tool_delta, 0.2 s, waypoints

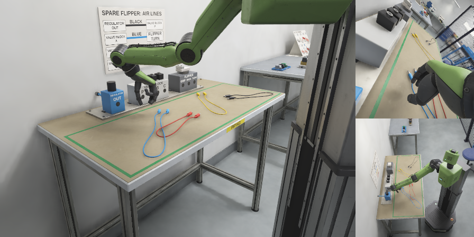R -142 330 1031, 0 99 -14, 85 8 53, 30, tips 15 24 125, 24 70 125, 6 69 125, -10 40 66. Base. Camera 1245, 0 37 93, 100 1 0

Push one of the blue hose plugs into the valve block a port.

R500520506493503525501t500500499i500500500m500500500r500500499 B500500500
